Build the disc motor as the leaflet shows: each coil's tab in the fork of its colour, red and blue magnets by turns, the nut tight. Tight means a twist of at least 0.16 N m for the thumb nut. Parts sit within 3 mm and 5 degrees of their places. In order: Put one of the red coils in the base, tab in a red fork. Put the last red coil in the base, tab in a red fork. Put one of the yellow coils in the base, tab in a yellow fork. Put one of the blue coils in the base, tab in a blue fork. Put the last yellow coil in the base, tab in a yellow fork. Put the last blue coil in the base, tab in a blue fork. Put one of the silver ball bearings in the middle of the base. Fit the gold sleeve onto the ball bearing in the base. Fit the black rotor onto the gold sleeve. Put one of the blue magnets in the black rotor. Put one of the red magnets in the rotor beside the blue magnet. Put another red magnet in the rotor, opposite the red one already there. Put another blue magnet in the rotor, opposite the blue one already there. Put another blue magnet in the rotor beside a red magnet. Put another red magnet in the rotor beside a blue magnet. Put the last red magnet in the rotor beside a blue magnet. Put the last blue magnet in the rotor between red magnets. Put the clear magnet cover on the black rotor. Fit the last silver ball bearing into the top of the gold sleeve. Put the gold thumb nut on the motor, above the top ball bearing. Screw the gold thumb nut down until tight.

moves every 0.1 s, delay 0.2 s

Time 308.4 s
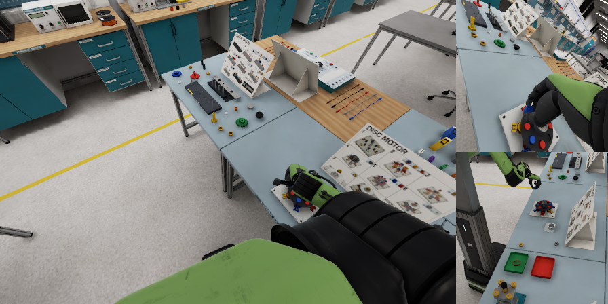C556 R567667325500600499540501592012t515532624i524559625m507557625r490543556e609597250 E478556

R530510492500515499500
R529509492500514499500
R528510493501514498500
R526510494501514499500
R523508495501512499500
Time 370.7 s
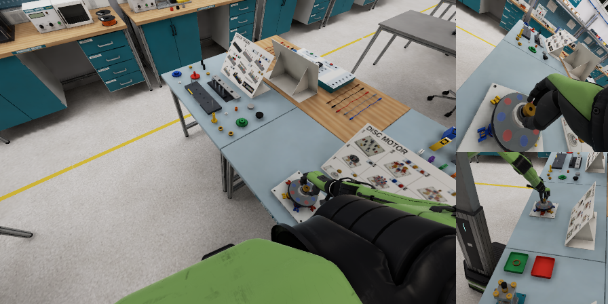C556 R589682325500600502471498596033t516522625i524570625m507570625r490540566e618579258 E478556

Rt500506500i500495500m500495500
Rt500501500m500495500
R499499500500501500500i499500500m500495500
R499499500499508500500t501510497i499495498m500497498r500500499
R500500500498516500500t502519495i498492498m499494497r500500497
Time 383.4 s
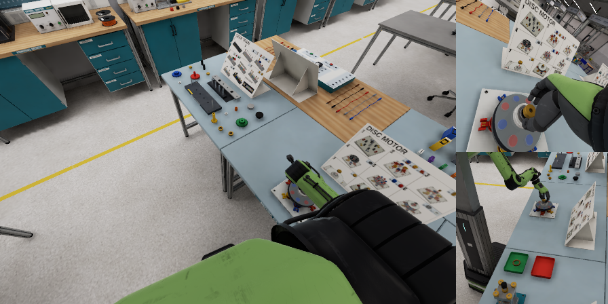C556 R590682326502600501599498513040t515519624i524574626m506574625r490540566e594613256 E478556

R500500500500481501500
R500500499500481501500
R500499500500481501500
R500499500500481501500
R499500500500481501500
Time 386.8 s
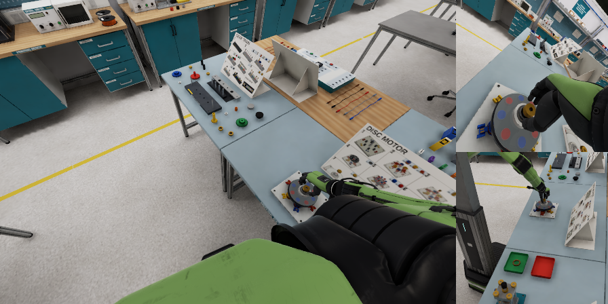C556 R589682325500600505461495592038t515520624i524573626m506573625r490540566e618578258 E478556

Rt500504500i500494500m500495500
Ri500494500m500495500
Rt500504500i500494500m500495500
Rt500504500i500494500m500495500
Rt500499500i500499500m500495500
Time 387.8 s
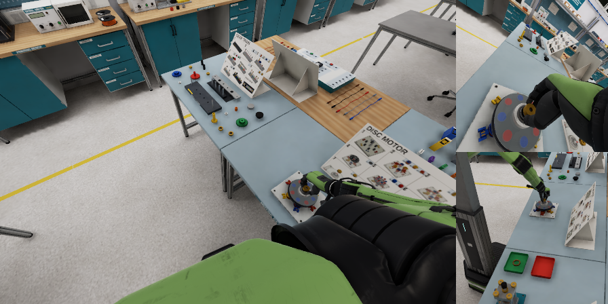C556 R589682325500600501476499597020t515528624i524563626m506563625r490540564e618579258 E478556

R500499500498519499500r500500497
R500500500499520499500t502516495i498491497m500492497
R500499500500520500500t503518495r500500497
R500499500500519500500i498491497
R500499499500519500500i498490497r500501497
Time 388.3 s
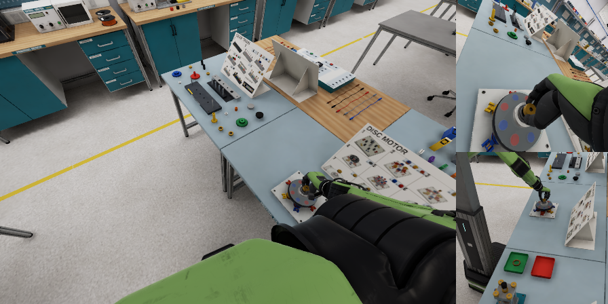C556 R589682325500600498512502599020t515528624i524562625m506563625r490540560e616583255 E478556

R500499499500519500500t502519494
R500499499500519500500m500491496r500501498
R500499499500519499500t502520494i498489497r500501499
R500499499500519499500r500501499
R499499500500519500500r500502499
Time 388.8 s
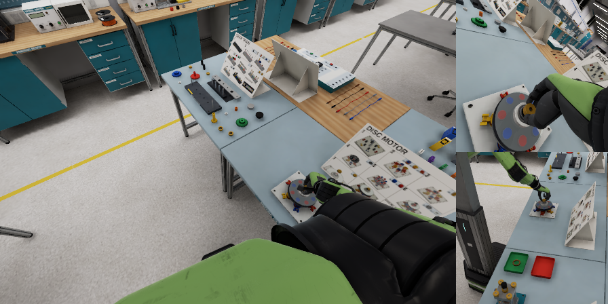C556 R589682325500600499547501588019t515528624i524563625m506563625r490542557e612592251 E478556

R499499500500519500500
R499499499500519500500
R499500499500519500500
R499499500500519500500
R500499500500519499500
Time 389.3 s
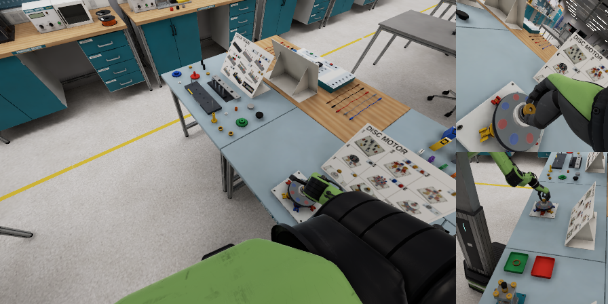C556 R589682326500600499575501566019t515528624i524562626m506563625r490543556e605601250 E478556

R500500499500519499500
R500500499500519500500
R500499500501519499500
R499499500500519499500
R499499500500519499500
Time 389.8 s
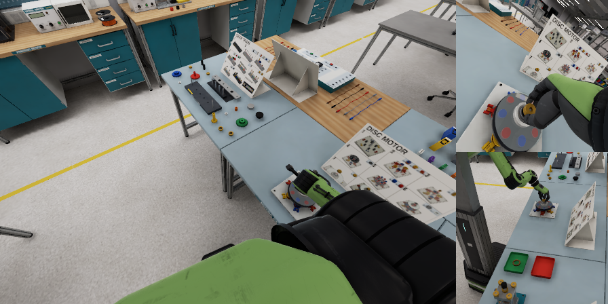C556 R589682326501600500594499535019t515528624i524562626m506563625r490543556e598609253 E478556

R499499499501519499500
R499499499501519498500
R499499500500519498500
R499499500500519498500
R499499500501519497500
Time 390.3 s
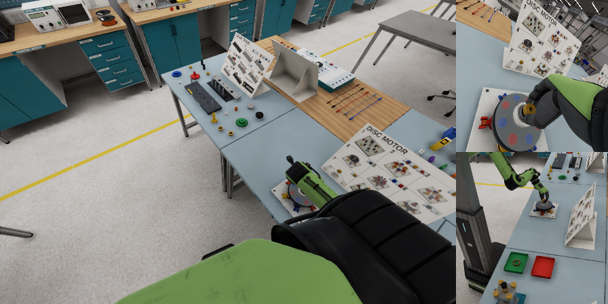C556 R589682326503600500600497500019t515528624i524562626m506563625r490543556e590616258 E478556

R499500500501515498500t502510497i499494498m500495498
Rt500499500i500499500m500499500
R500499500500502500500t500498500i500501500m500501500
Rt500497500i500502500m500502500
Rt500496500i499503499m500503499
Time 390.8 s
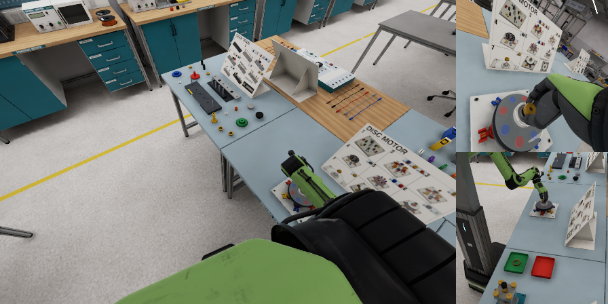C556 R589682326506600501598494479022t514527624i524564626m506565626r490543556e586618263 E478556

Rt501492500i500510499m500508499r500499502
Rt501494500i500510499m500508500r500499505
Ri500507500r500499505
Rr500499505
Rr500499505
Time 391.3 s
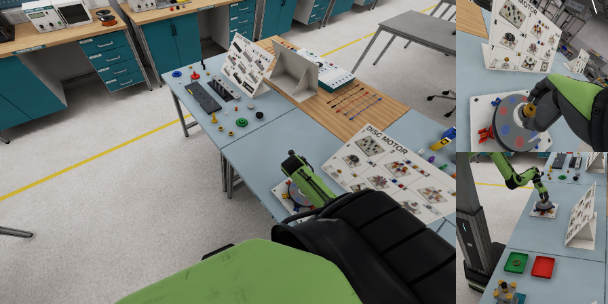C556 R589682326506600500598494479039t515520624i524574625m506573625r490542560e586618263 E478556

R500500500500496501500r500499504
R501500499499488502500r500499503
R501500499499482502500r500499502
R501500499499481503500
R500500499499481502500
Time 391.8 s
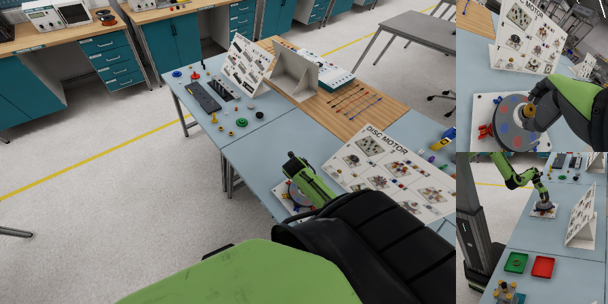C556 R590682326505600500599495491040t515519624i524575625m506574625r490541565e588617261 E478556

R500500499500481502500
R500500500500481502500
R499500500499480501500
R499500500499480501500
R499500500500481501500
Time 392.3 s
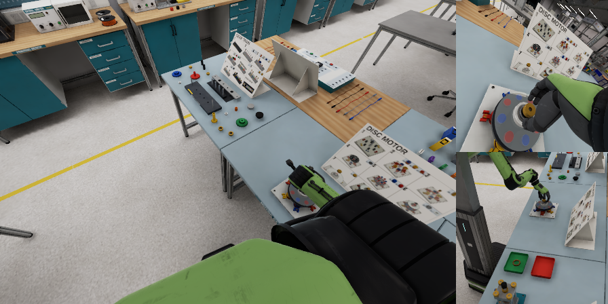C556 R589682326501600500595499531040t515519624i524575625m506574625r490540566e597610254 E478556

R500499501500481501500
R500500500500481501500
R500500500500481501500
R499500500500481501500
R499500500500481500500
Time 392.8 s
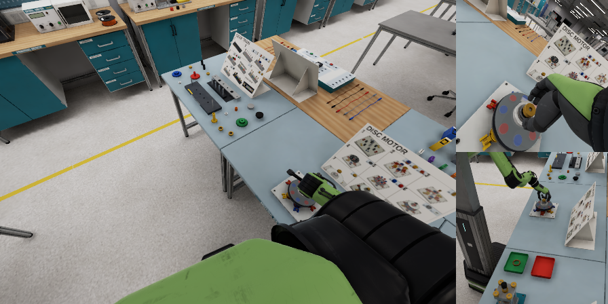C556 R589682326500600499578500563040t515519624i524575625m506574625r490540566e605602251 E478556

R500500500500481500500
R500500500500481500500
R500500500500481500500
R500500500500481500500
R500500500500481501500
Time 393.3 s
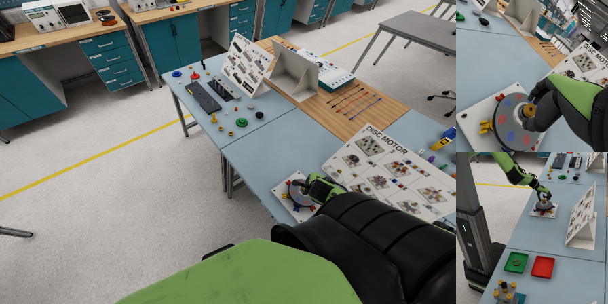C556 R589682326500600499551501586040t515519624i524575625m506574625r490540566e611593251 E478556

R500499500500481501500
R500499500500481500500
R500500500500481500500
R500500500500481500500
R500500499500482500500
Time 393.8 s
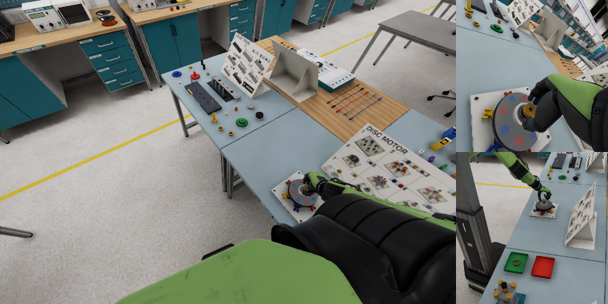C556 R589682325500600498516502599040t515519624i524575625m506574625r490540566e616584255 E478556

R500500500501482500500
R500500500502481500500
R500500499502481500500
R501500499503481500500
R500500499504481500500
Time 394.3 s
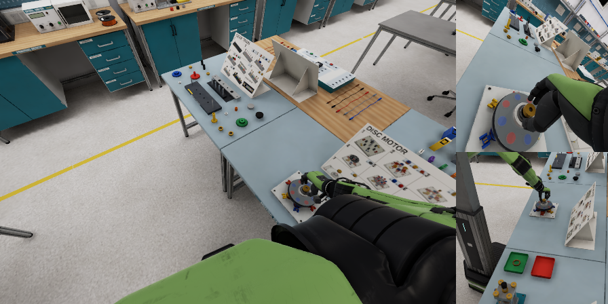C556 R589682325501600500481500598040t515519624i524575625m506574625r490540566e618579258 E478556

R500500498503485500500
R500500499502493500500
hold
hold
hold
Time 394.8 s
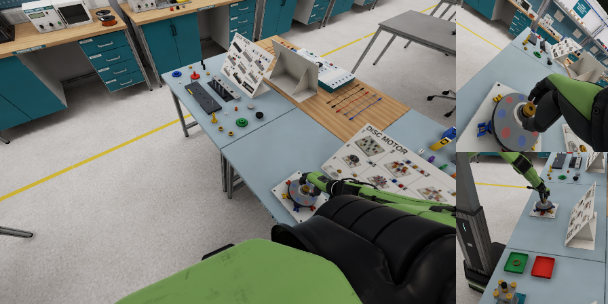C556 R589682325500600505461496592040t515519624i524575625m506574625r490540566e618578258 E478556

Rt500504500i500495500m500495500
hold
Rt500504500i500495500m500495500
Rt500503500i500495500m500495500
Rt500503500i500495500m500495500
Rt500503500i500495500m500495500
Rt500503500i500495500m500495500
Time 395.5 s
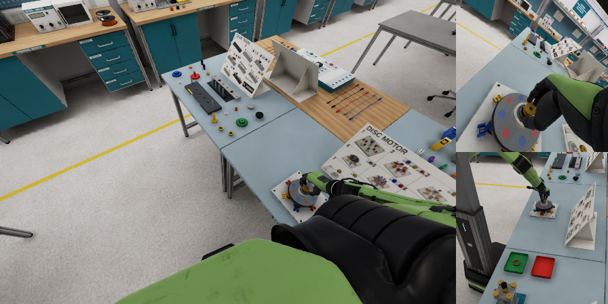C556 R589682325500600505461496592028t515524624i524568625m506567625r490540566e618578258 E478556

Rt500503500i500495500m500499500
Rt500503501i499500500m500501500
Rt500503500i499497499m500497499
Rt501511497i499493498m500493497r500500498
Rt501514495i499491497m499491496r500500497
R500500500499504500500t501513496i499491497m499491497
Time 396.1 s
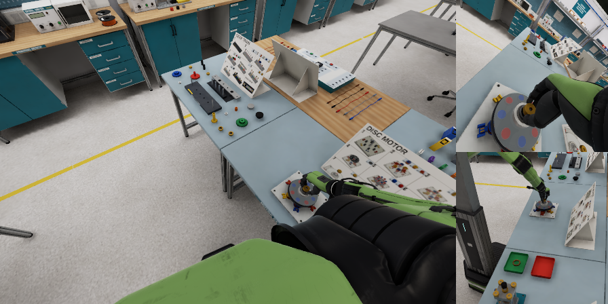C556 R589682325500600505461496592021t515528625i524564626m507564625r490540566e618578258 E478556

R499500500497512500500t501515496i498490497m499491497r500500497
R499499500496518500500r500500497
R500499500497519500500t501516496m500491497
R500499500498519500500t502518495i499489497m500490497r500500497
R500499500498520500500t502520494i498488497m500489496
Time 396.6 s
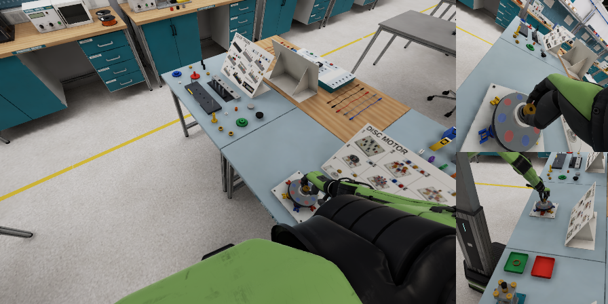C556 R589682325501600500482500598020t515528624i524563625m506562625r490540561e618579257 E478556

R500499500499520500500r500501497
R500499499500519500500t503521493
R500500499500519500500i498489496r500501498
R500500500500519500500
R500499499500519500500
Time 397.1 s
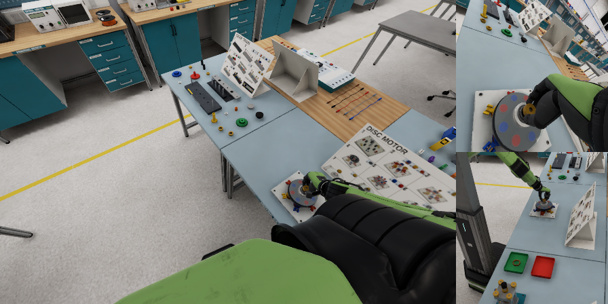C556 R589682325500600498519502598019t515528624i524562626m506562625r490541557e616585254 E478556

R500499499500519500500r500501499
R499500499500519500500
R499500499500519499500
R499499499500519499500
R499499499500520500500
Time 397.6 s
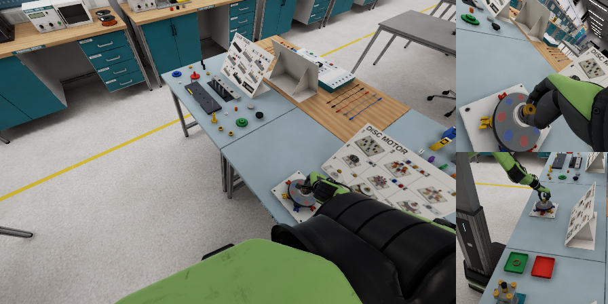C556 R589682326500600499553501585019t515527624i524562625m506561625r490542556e611594251 E478556

R499500499500520500500
R499500499500519500500
R499499500500519500500
R499499500500519500500
R499500500500519500500
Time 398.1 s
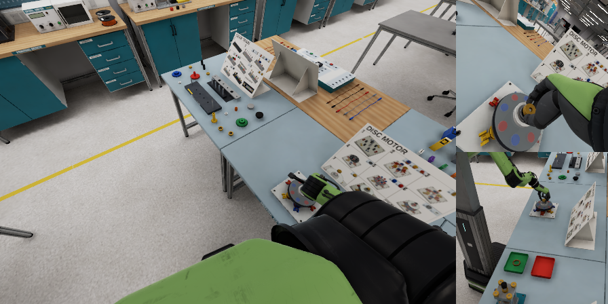C556 R589682326500600500580500560019t515528624i524562625m506562625r490542556e604603251 E478556

R499500500500519499500
R499499500500519499500
R499499500501519499500
R499499501501519499500
R499499501501519499500
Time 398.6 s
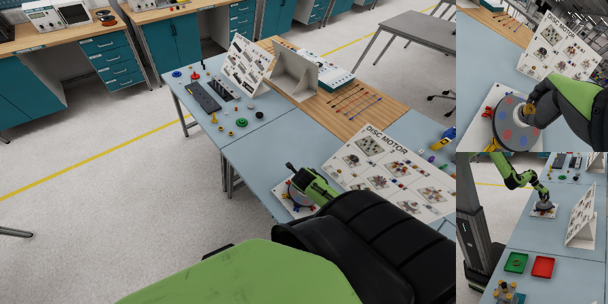C556 R589682326501600500596499528019t515528624i524562625m506562625r490542556e596611254 E478556

R499499500500519498500
R499500501500519498500
R499500501501520498500
R499499500501520497500
R499499500501515498500t501511497i499494498m500494498
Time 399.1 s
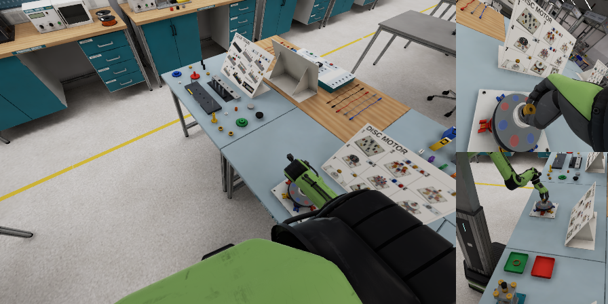C556 R589682326504600500600496492019t514528624i524562625m506562626r490542556e588617260 E478556

R499499500500507499500t500499500i500499500m500499500
Rt500498500i500501500m500501500
Rt500497500i500502500m500502499
Rt500496500i499503499m500503499
Rt500493500i500509499m500509499r500499502
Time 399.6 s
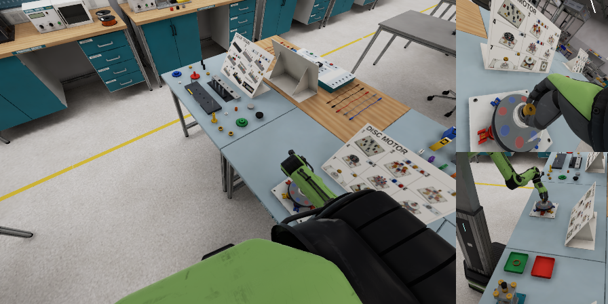C556 R589682326507600500597494478023t514526624i524565626m506564626r490542556e585618263 E478556

Rt501494500i499511499m500511499r500499505
Ri500508500m500508500r500499506
Ri500503500m500503500r500499506
Rr500499505
R500500500500495501500i500499500m500499500r500499504
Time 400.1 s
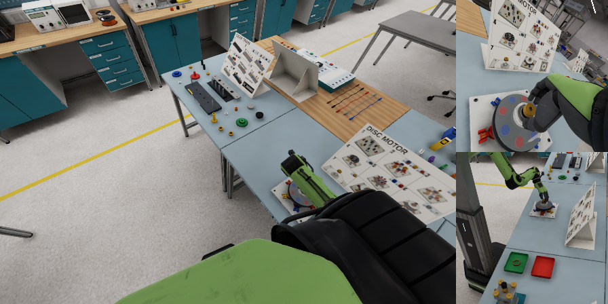C556 R589682326507600500597494478041t515519624i524575625m506575625r490541562e586618263 E478556

R501500500500488502500
R501500500499483502500
R501500500499481502500
R501500500499480502500
R500500500500481502500
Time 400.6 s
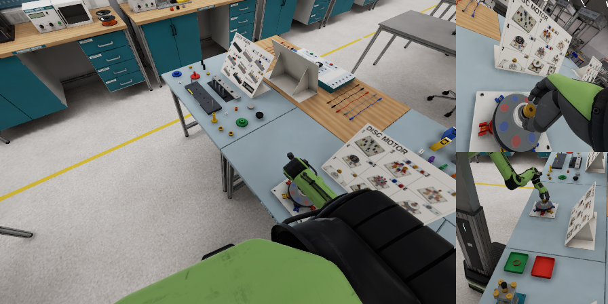C556 R589682326504600500600496497040t515519624i524574625m506574625r490540566e589617260 E478556

R500500500500481502500
R500500500500481501500
R500500500499481501500
R500500500499481501500
R499500500500481501500
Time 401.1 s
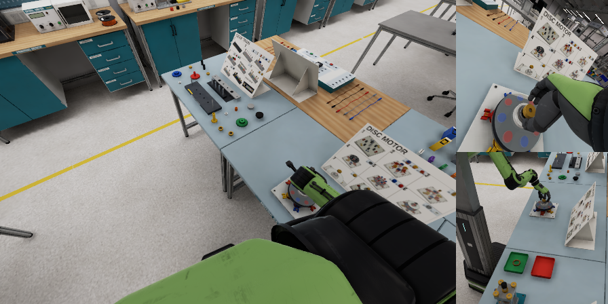C556 R589682326501600500593499536040t515519624i524574625m506574625r490540566e598609253 E478556

R499500499500481501500
R500500499500481501500
R500501500500481501500
R500501500500481501500
R500500500500481500500
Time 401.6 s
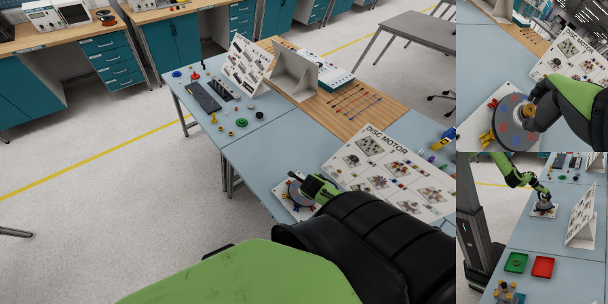C556 R589682326500600499574501567040t515519624i524574625m506574625r490540566e606601251 E478556

R500500500499481500500
R500500500500481500500
R500500500500481501500
R500500499500481501500
R500500499499481500500
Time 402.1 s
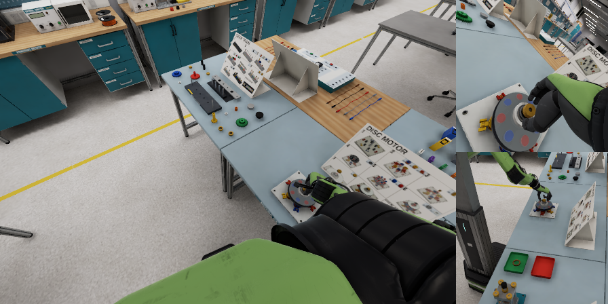C556 R589682326500600499545501589040t515519624i524574625m506574625r490540566e612591252 E478556

R500500500500481500500
R499499500500481500500
R499499500500481500500
R499500500501481500500
R500500500501481500500
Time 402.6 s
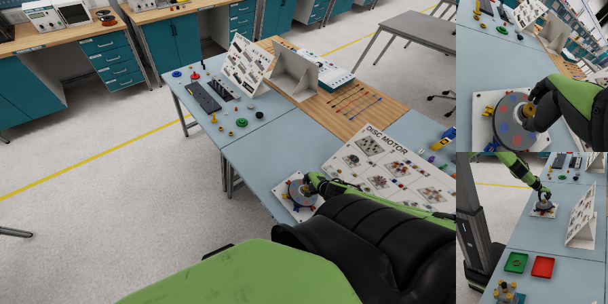C556 R589682325500600498510502599040t515519624i524574625m506574625r490540566e616583255 E478556

R500500499501481500500
R500499499502481500500
R500500500503481500500
R501500499504481500500
R501500499503485500500
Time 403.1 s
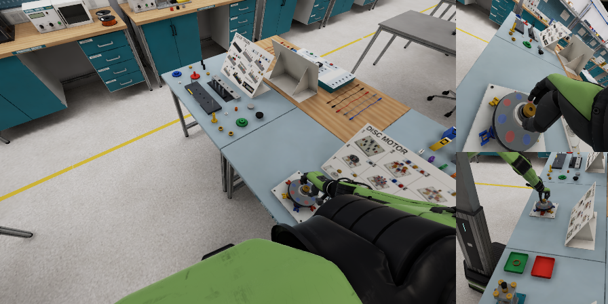C556 R589682325501600502474499597040t515519624i524574625m506574625r490540566e618579258 E478556

R500499499
hold
hold
hold
Rt500504500i500496500m500496500
hold
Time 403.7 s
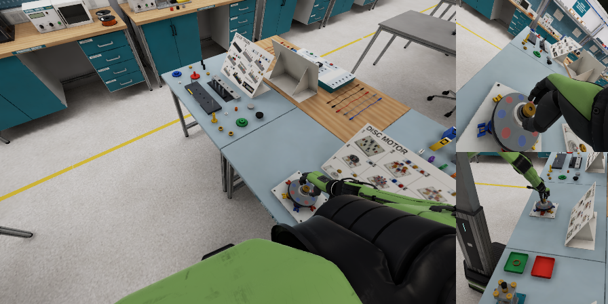C556 R589682325501600504462496592040t515519624i524574625m506574625r490540566e618578258 E478556

Ri500496500m500496500
Rt500503500i500496500m500496500
Rt500503500i500496500m500496500
Rt500503500i500496500m500496500
Rt500503500i500496500m500496500
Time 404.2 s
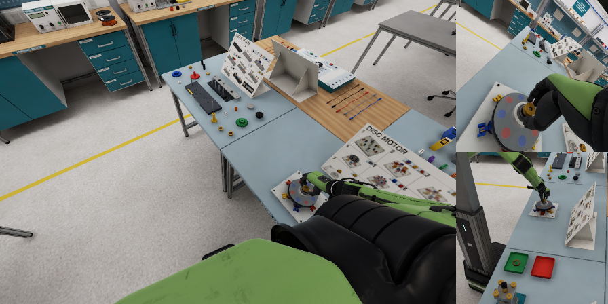C556 R589682325500600504462496592029t515524624i524568625m506568625r490540566e618578258 E478556

Rt500503500i500496500m500496500
Rt500503500i500501500m500496500
Rt500503500m500498500
Rt500502500i500498500
Rt500509498i499494499m500495498r500500498
Rt501511497i499493498r500500497
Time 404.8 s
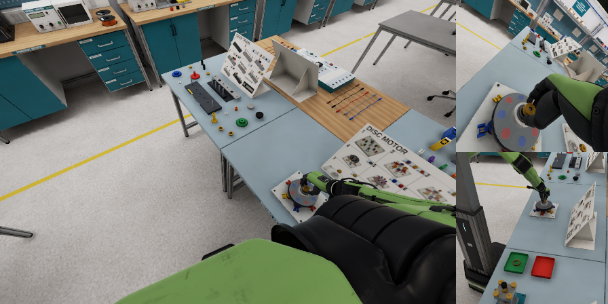C556 R589682325500600504462496592023t515527624i524567625m506564626r490540566e618578258 E478556

Rt501512496i499493498m500493497
R500500500499504500500t501513496r500500497
R499500500498512501500t501514496i499492498m500492497r500500497
R499500501497518501500
R500500501497519500500t502515496r500500497
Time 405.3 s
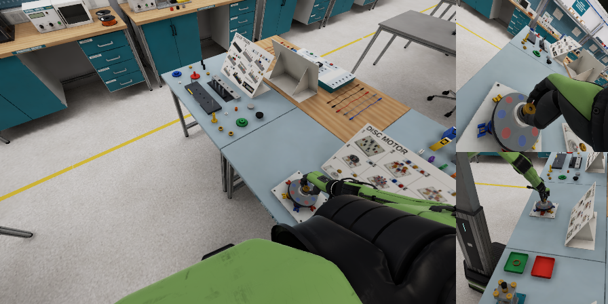C556 R589682325500600503466497594020t515529624i524565625m506563625r490540562e618579258 E478556

R500500501498519500500t502517495i499492498m500491497
R500500501498519500500r500501497
R500499500499520500500t503519494i498491498
R500500500499519499500t503521493m499491496
R499500500500519499500r500501499
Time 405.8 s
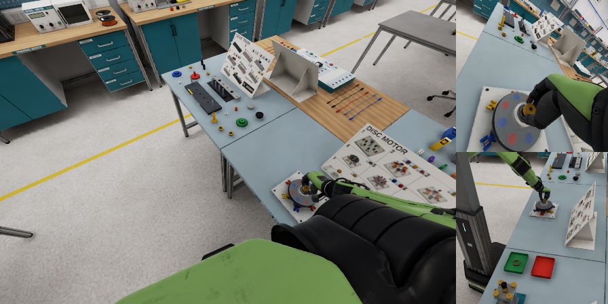C556 R589682325500600498502502600020t515528624i524563625m507562625r490541558e617582256 E478556

R500499500500519500500
R500499500500519500500r500501499
R500499500500519500500
R500499500500519500500
R500500500500519500500
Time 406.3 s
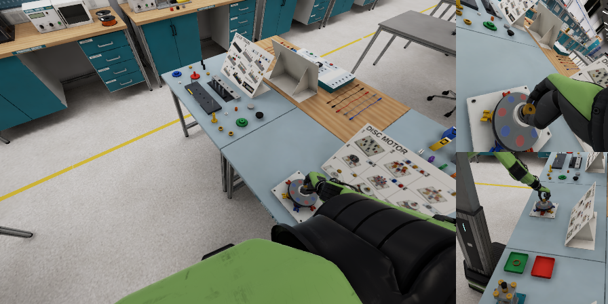C556 R589682325500600498537502593019t515528624i523563625m506562625r490542556e613590252 E478556

R500499500500519499500
R500499500500519499500
R500499500500519500500
R500499499500520500500
R500500500500520500500
